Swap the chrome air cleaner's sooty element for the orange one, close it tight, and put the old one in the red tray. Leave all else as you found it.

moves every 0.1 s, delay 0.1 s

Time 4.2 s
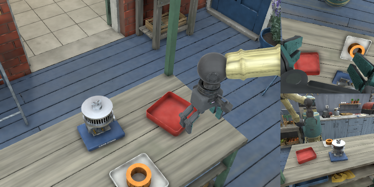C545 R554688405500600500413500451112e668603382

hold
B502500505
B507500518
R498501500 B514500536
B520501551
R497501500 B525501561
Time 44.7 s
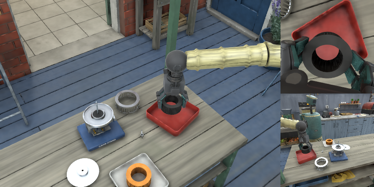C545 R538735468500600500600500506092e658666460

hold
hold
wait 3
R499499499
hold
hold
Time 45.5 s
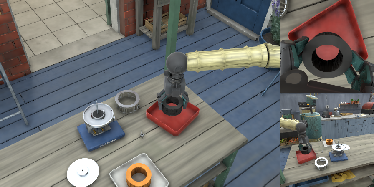C545 R539735468500600500600500506092e658666460

hold
R502508501
R503516501
R502522501
R501524500
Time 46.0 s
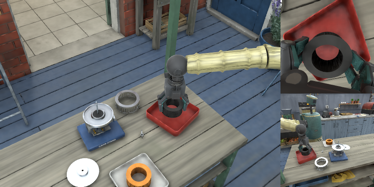C545 R539740469500600500600500506092e658667460

R500521500e499509503
R500516500e499509503
R500510499
R500504499500500500514
hold
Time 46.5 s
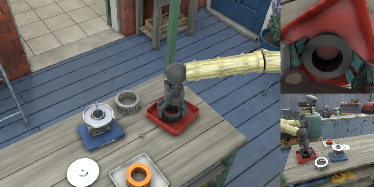C545 R539749469500600500600500506095e658671462

hold
hold
hold
hold
R500485500
R499471498
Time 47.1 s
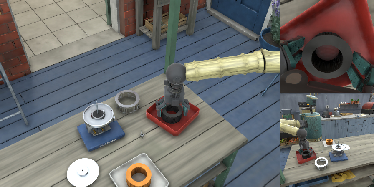C545 R540748469500600499600500506106e658671462

R494463487
R489466475500500500506e491485495
R482479464e484487496
R479493456e478488496
R478500452e474488495
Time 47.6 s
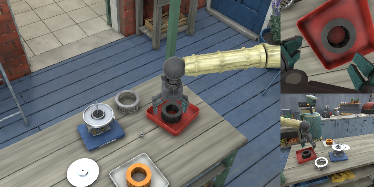C545 R533734454500600500600500506112e652663459

R478500451e472489495
R477499452e471488494
R477500453e470488493
R478500453e469489492
R478500452e467489491
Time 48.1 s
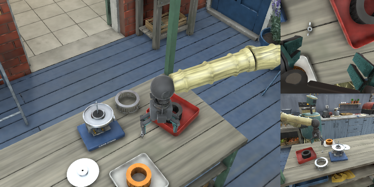C545 R520734428500600500600500506112e636656455

R478500452e466489489
R478500452e465489488
R478500452e465490487
R478500453e464490485
R478501452e463491483
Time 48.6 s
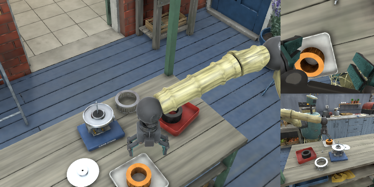C545 R508734402500600500600500506112e616649448

R479502455e465493483
R486511469e473499489
R492519484e483505496
R497515495
hold
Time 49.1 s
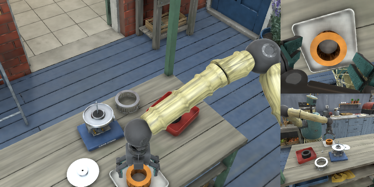C545 R501740388500600500600500506112e603649443

hold
hold
R500500500
hold
R501504500
R502512501
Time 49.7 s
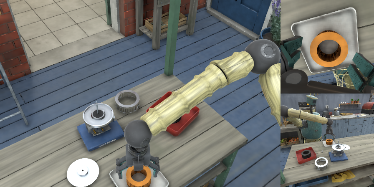C545 R502740388500600500600500506112e603649443

R502518501
R501518500
R500514500e496508503
R500509500
hold
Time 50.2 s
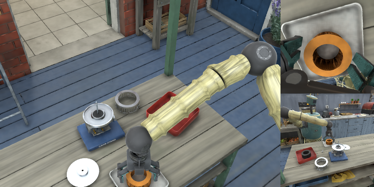C545 R502748389500600500600500506112e602652444

hold
R500500499500499500478
hold
R500500500
hold
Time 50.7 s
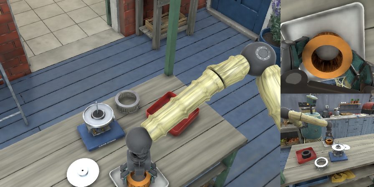C545 R502749388500600500600500507091e602653445

hold
hold
R500486500
R499470501
R496458505e510486496
R492454510e509488496
